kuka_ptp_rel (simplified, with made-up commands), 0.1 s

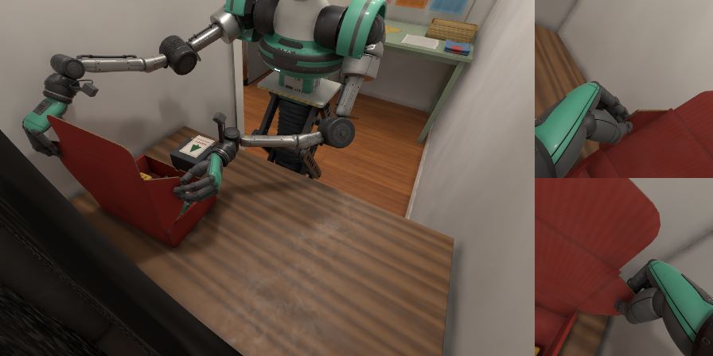R joints 66 19 -15 44 27 -62 -7, 730 -329 228, 11 0 -99, 99 3 11, 0, tips 15 37 124, 21 49 125, 4 50 124, -12 50 122, -28 49 109. L joints 35 9 -52 81 -52 -61 168, 644 16 217, 90 -43 -10, -43 -90 -1, 0, tips 15 -40 124, 19 -52 125, 4 -52 124, -13 -52 121, -27 -50 109. Torso joints 330. Base. Camera 912 417 694, -62 -36 -70, -53 85 4

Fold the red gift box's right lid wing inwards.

R: PTP_REL {A1 -1.22, A2 -0.03, A3 -0.47, A4 2.60, A5 -3.26, A6 -1.30, A7 5.75}
